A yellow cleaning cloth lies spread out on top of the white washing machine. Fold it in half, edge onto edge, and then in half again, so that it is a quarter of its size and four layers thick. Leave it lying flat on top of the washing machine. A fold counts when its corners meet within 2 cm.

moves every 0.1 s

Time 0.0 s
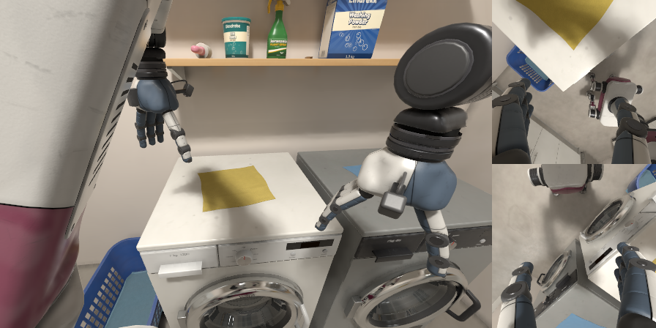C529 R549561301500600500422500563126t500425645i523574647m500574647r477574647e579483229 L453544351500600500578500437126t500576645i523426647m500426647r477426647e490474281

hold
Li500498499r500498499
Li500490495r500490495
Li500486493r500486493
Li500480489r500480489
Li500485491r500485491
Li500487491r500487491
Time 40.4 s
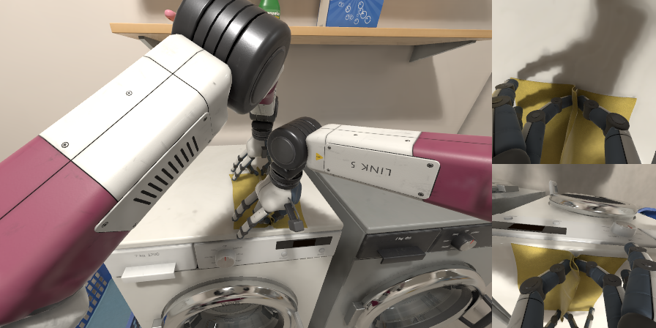C529 R514586336490597524405498470000t500489644i523583643m500507645r477583643e568522259 L510586391498598517599499514001t500512643i523412640m500493645r477412640e496499309

R509500498i500503499r500503499 L501500498
R511500498502502500500i500503499r500502499 L501500497
R511501499503502500500r500501499 L500500497
R510501499503502500500i500501499m500499500r500502499 L500501498
R508500499t500501500i500503498r500504498
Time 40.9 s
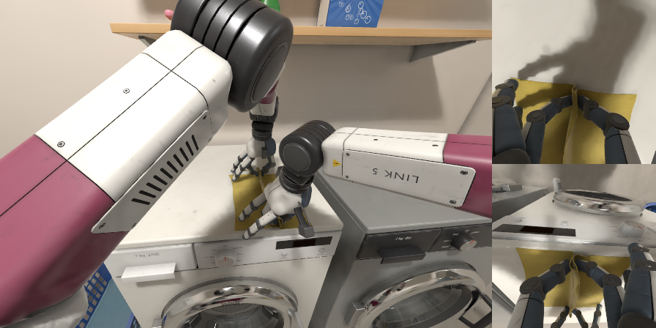C529 R520586335491595529404499473000t500489644i523586641m500507645r477586641e574521256 L511586390498598517599499514001t500512643i523412640m500493645r477412640e496499308

R504499500501501499500t500499500i500509494m500502501r500509494 L500501499
R501499501t500495501i500513491m500507502r500510493
R498499501t500497501i500513491m500505502r500509493
R497499500500501499500t500493501i500509493m500508501r500508493
R496500500t500497500m500503500
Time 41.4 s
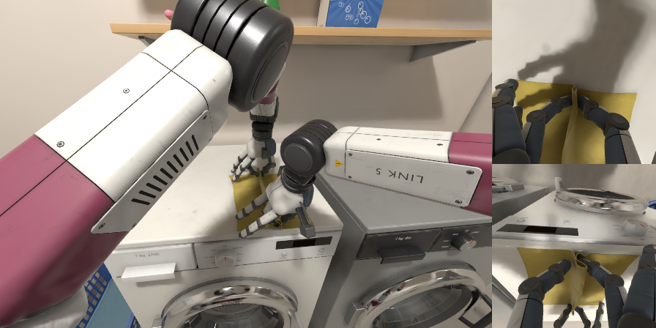C529 R520586335493595530403501475010t500486645i523601630m500513647r477598634e573520256 L511586390498598517599499514001t500512643i523412640m500493645r477412640e496499308

R496500500500500499500t500493500m500506500 L500500500
R496500500500500499500t500498500m500501500r500502498
R497500500t500494500m500506500
R497501500500500499500
hold
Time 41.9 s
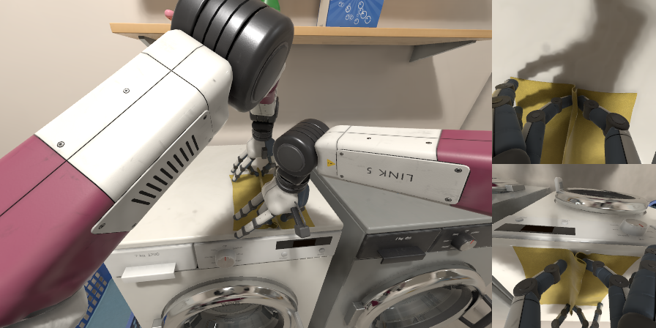C529 R518586335495595530403503475023t500479645i523603629m500519647r477596635e571519256 L511586390498598517599499514001t500512643i523412640m500493645r477412640e496499308

R499500500500500499500
hold
hold
Rt500499500m500501500
R499499500500501501500t500498500m500502500
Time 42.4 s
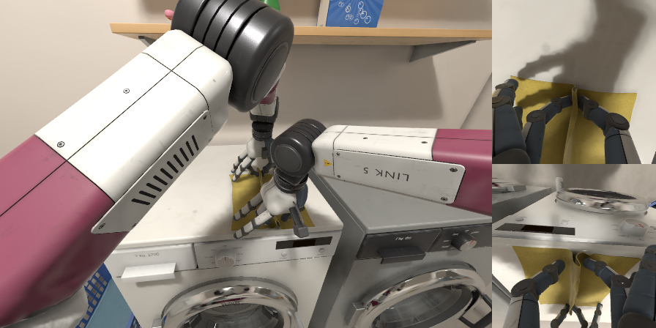C529 R518586335496595530403504475027t500477645i523603629m500521647r477595635e571519257 L511586390498598517599499514001t500512643i523412640m500493645r477412640e496499308

R498498499t500496500m500504500
R497498500500501501500t500496500m500504500
R497499500500501501500t500496500m500504500
R497500500500501501500t500496500m500504500
R497500500500502501500t500496500m500504500
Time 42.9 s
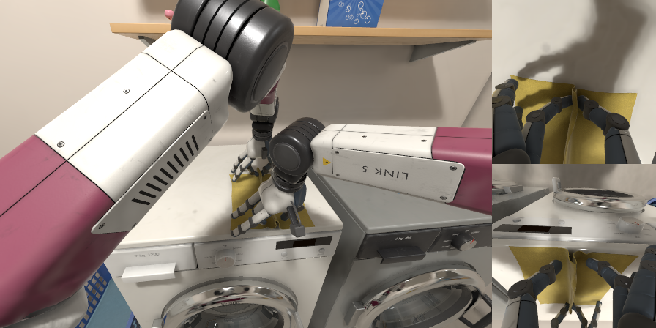C529 R516585335495595531403502477038t500472645i523603629m500527647r477595635e570519257 L511586390498598517599499514001t500512643i523412640m500493645r477412640e496499308

R497501500t500495500m500505500
R498501500
R498501501500501500500t500495500m500505500
R498501501m500503500
R499503500
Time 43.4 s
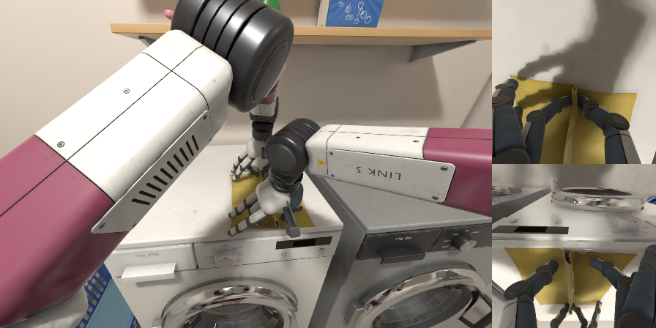C529 R515585335495595531402501479049t500466645i523603629m500533647r477595635e569519257 L511586390498598517599499514001t500512643i523412640m500493645r477412640e496499308

R500504500
R500505500
R500504500
R500504500
hold
R501503500499500500500m500502501
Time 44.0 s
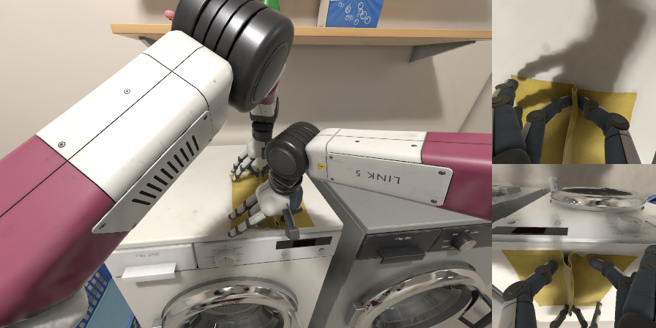C529 R515587335494595531402501479049t500465645i523603629m500532646r477595635e569520257 L511586390498598517599499514001t500512643i523412640m500493645r477412640e496499308

hold
Rt500499500
R500503500500500500500m500502501
R500501500500499502500
R501498501499499504500t500497500m500505501
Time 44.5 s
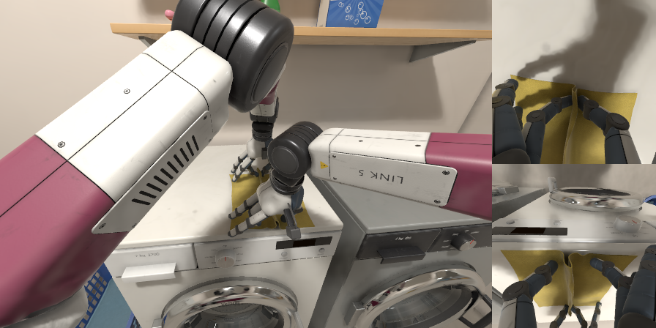C529 R515586335492595530402498479051t500465645i523603629m500534647r477595635e570520257 L511586390498598517599499514001t500512643i523412640m500493645r477412640e496499308

R500498501t500496500
R498499501t500495501m500503500
R497500500t500497500
R498500500500500499500t500499500
R499501500500501497500
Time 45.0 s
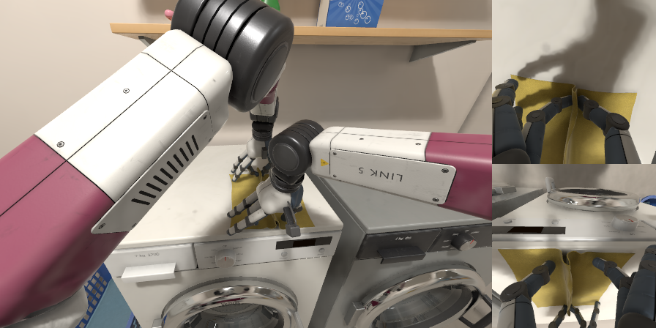C529 R514586335491595530402498479058t500461645i523603629m500537647r477595635e570521257 L511586390498598517599499514001t500512643i523412640m500493645r477412640e496498308

R499501500501501496500
R499503500501501496500
R500504500501501497500m500499500r500507494
R501505500t500504500i500499501m500494499r500506495
R502505501500500498500i500496503m500493499r500503498
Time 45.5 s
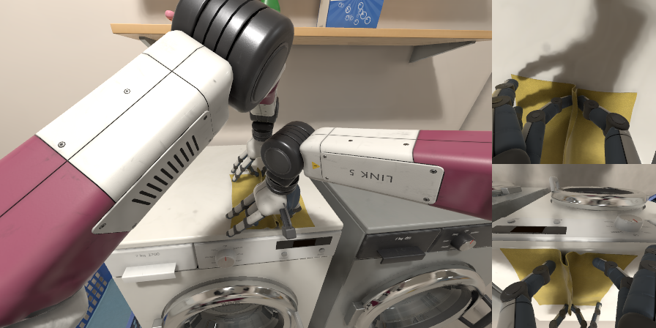C529 R514586336496595531402502480057t500463645i523602630m500537646r477599633e568519258 L511586390498598517599499514001t500512643i523412640m500493645r477412640e496499308

R504505501500499498500t500504499i500494505m500493499r500499501
R504505500t500503500i500494505m500493500r500497502
R504505500500499499500t500503499i500494505m500493500r500496503
R504504500500499498500i500494504
R505504500499499498500t500503500i500497502m500493501r500496503
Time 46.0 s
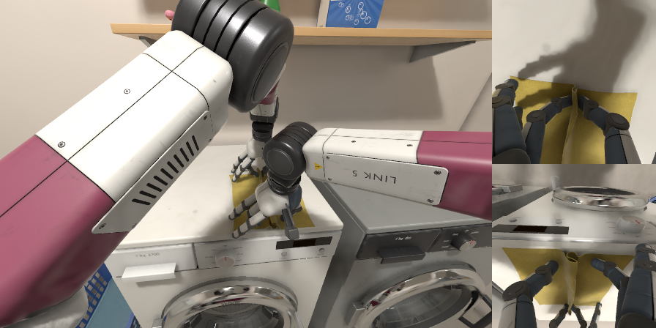C529 R515587336496595532402503478049t500467644i523593637m500534645r477595635e569519258 L511586390498598517599499514001t500512643i523412640m500493645r477412640e496499308

R505505500499499498500t500502500r500496503
R505505500500499498500t500502500i500497502m500493500
R505505500500499498500
R505505500500499498500t500502500m500493500
R505505500500499498500i500498501
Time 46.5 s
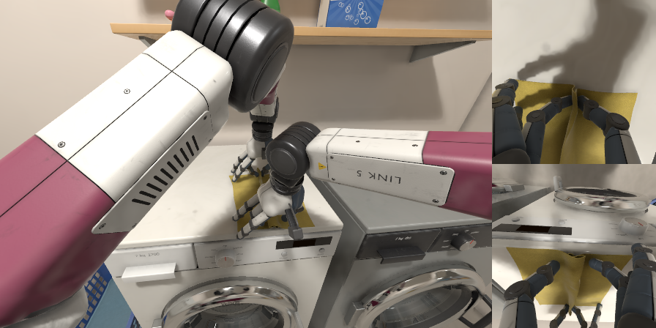C529 R517587335496595531403504477044t500469644i523590639m500531645r477591638e570519257 L511586390498598517599499514001t500512643i523412640m500493645r477412640e496499308

R505505500500499498500t500502500i500498501m500494500
R505505500500499498500t500502500i500498501m500494500r500499500
Rt500502500m500494500
Rt500502500i500499501r500498501
Rt500502500m500495501r500497502
Rt500502500m500495501r500497502
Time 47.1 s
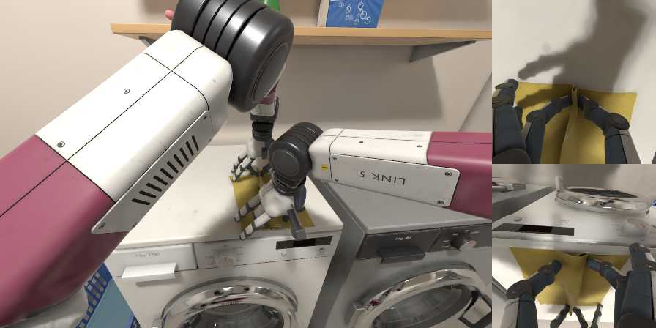C529 R518587335497595532403505476038t500472644i523588640m500527645r477589639e570519257 L511586390498598517599499514001t500512643i523412640m500493645r477412640e496499308

Rt500502500m500495501
R502505501t500502500i500500499m500495500
Rt500502500m500495500
Rt500502500i500499500m500495500
Rt500502500
Rt500502500
Rt500502500m500496501r500499500
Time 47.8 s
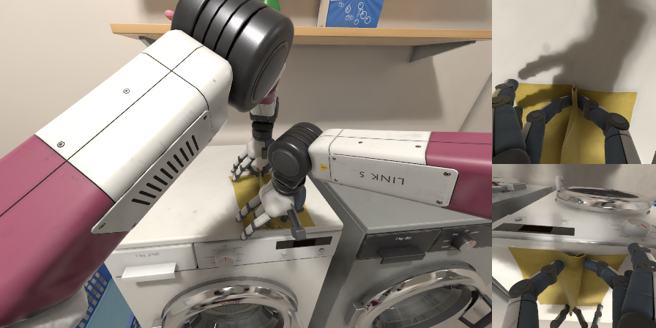C529 R518587335497595532403505476029t500476644i523586641m500522644r477587640e570519257 L511586390498598517599499514001t500512643i523412640m500493645r477412640e496499308

Rt500502500
Ri500501500
R501503500499501501500t500500501i500505497m500500501r500505497
R501503499499502502500t500496501i500511493m500506502r500512492
Rt500494501i500513491m500508502r500515490
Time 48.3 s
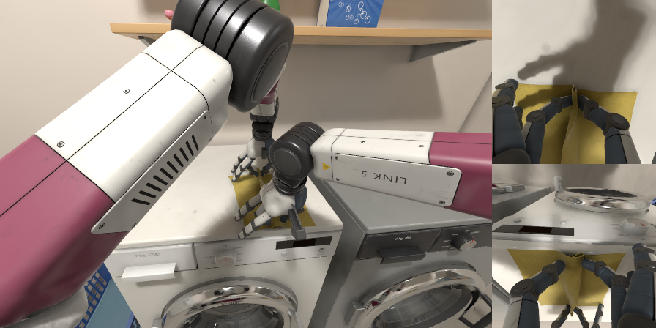C529 R518587335496595531403503477026t500477644i523593637m500520645r477593636e571519257 L511586390498598517599499514001t500512643i523412640m500493645r477412640e496499308

R501503500t500492501i500512491m500509502r500512491
R502503501499500500500t500489501m500513502
hold
R501503501499500501500t500489500m500517502
R501504501t500493500
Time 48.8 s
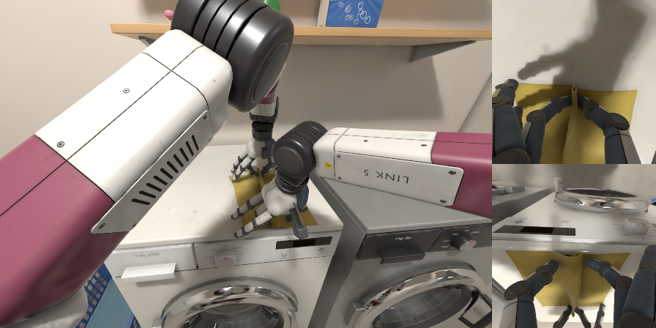C529 R519587336495595530403502477046t500465645i523602630m500529645r477602629e571520257 L511586390498598517599499514001t500512643i523412640m500493645r477412640e496499308

R502504501499500500500t500494499m500519501
R501504501499500500500t500497500m500519501
R500504501t500497500m500521501
R500504501499500500500t500496500m500519500
R501504501t500496500m500518500
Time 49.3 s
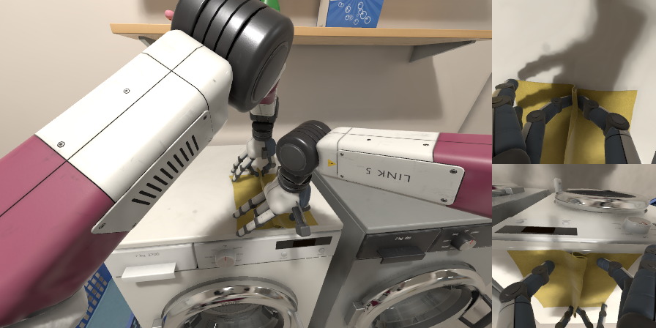C529 R520587336494595529403501478068t500460645i523602630m500545646r477602629e571520257 L511586390498598517599499514001t500512643i523412640m500493645r477412640e496499308

R501504501499499500500t500494500m500517500
Rt500493500
R502503501t500490500m500509500
Rt500489500m500504500
R502503501499499500500t500487500m500503500
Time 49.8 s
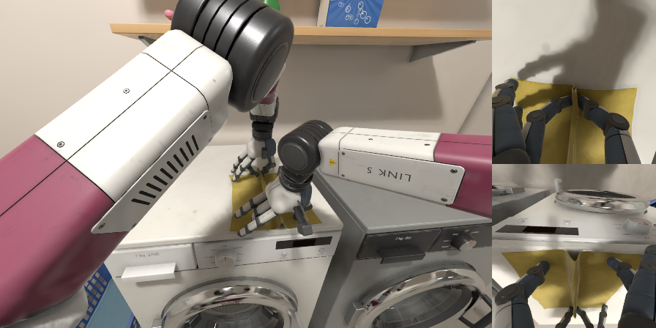C529 R520587336494596529403500477091t500451645i523602630m500560646r477603629e572521257 L511586390498598517599499514001t500512643i523412640m500493645r477412640e496499308

R502503501m500501500
R502503502t500497500m500504500
Rt500501500m500499501
R502503501t500496500m500495501
R502503501499499500500t500495500m500492501
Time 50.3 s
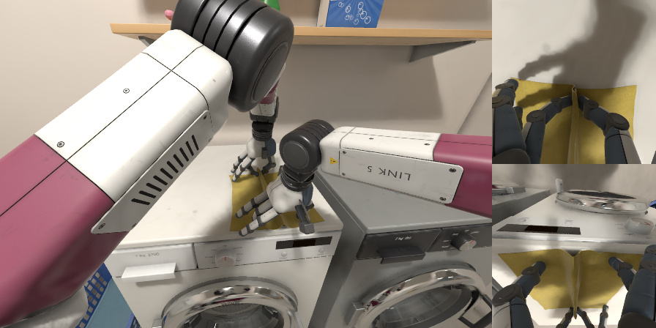C529 R521587337494596528403501476099t500445645i523602630m500561646r477603629e572521257 L511586390498598517599499514001t500512643i523412640m500493645r477412640e496499308

R502503502t500491500m500495501
R502503502t500492500m500496501
R502503502t500493500
Rm500495502
hold
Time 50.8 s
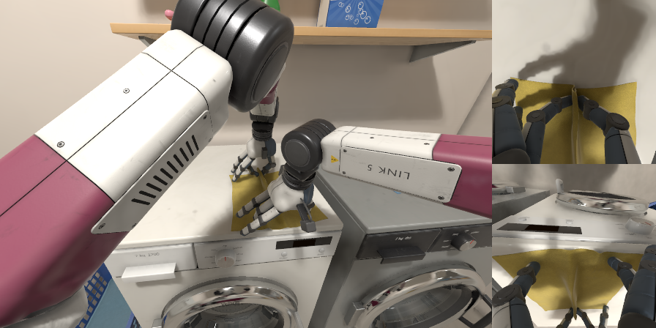C529 R521587337493596527403500475107t500436645i523602630m500561646r477603629e572522257 L511586390498598517599499514001t500512643i523412640m500493645r477412640e496499308

hold
R501503501500500499500t500501500m500494501
Rt500505501m500493501r500499501
R501502501t500507501i500497503m500491501r500494505
R501497501500500499500t500507501i500495505
R500493500i500494505m500493501r500494505
Rt500504500i500495504m500495500r500494505
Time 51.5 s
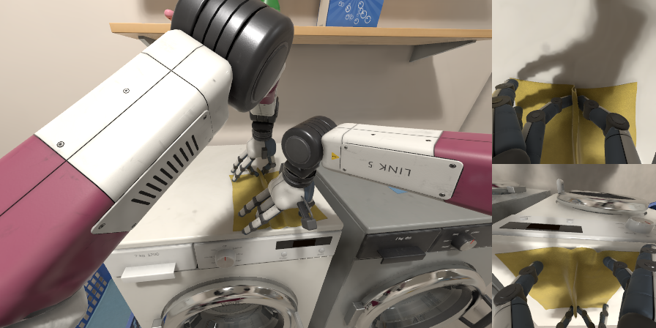C529 R522585337493596527403500475094t500442646i523598634m500553647r477597634e571521257 L511586390498598517599499514001t500512643i523412640m500493645r477412640e496498308

R499498499t500503500i500497502m500498500r500494505
Rt500500499i500508493m500501499r500507494
R500500500500501500500t500502499m500498499
R499500499t500504499
Rt500505500m500495500
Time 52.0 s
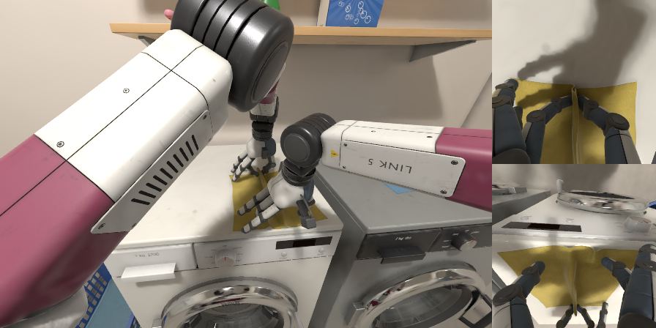C529 R521584337494596527403501476088t500445645i523599632m500550646r477599632e571521257 L511586390498598517599499514001t500512643i523412640m500493645r477412640e496498308

Rt500505500i500503497
Rm500494500
R499500499501501500500t500503500m500496500
Rt500507500m500495500
R499500499t500501500r500502498
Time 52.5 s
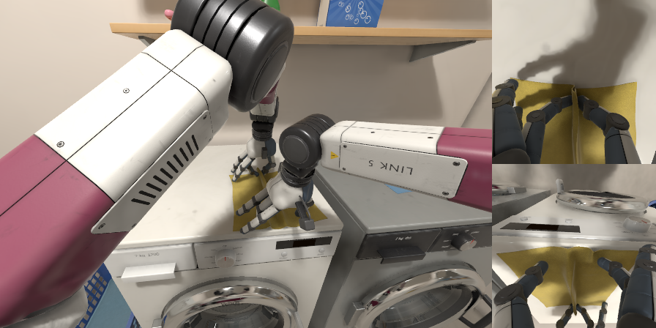C529 R521584337494596528403501476076t500450645i523599632m500544646r477600631e571520257 L511586390498598517599499514001t500512643i523412640m500493645r477412640e496498308

Rt500503500i500501499m500493500r500499500
R499501500t500505500i500504497m500495500r500503498
R499500499t500511500m500495500
R499500499500501500500t500511500m500496500
Rt500502500i500501499m500493500r500502498
